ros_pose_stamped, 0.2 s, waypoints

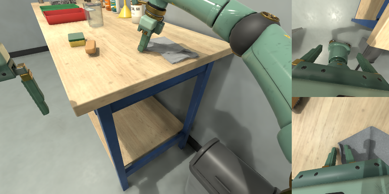R 730 -352 916, 28 19 -94, 56 -83 0, 26. L 526 68 944, -13 0 -99, 0 -100 0, 110. Camera 259 -47 1135, 63 -42 -65, -56 -83 0
right_pose: {position: {x: 0.7298, y: -0.3518, z: 0.9161}, orientation: {x: -0.943, y: -0.287, z: -0.163, w: 0.051}}
right_gripper: {position: 0.0257}
left_pose: {position: {x: 0.5256, y: 0.0683, z: 0.9439}, orientation: {x: 0.998, y: 0.001, z: -0.064, w: 0.000}}
left_gripper: {position: 0.1100}

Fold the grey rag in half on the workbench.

right_pose: {position: {x: 0.7306, y: -0.3543, z: 0.9197}, orientation: {x: -0.943, y: -0.287, z: -0.163, w: 0.051}}
right_gripper: {position: 0.0003}
left_pose: {position: {x: 0.5258, y: 0.0684, z: 0.9441}, orientation: {x: 0.998, y: 0.001, z: -0.062, w: 0.000}}
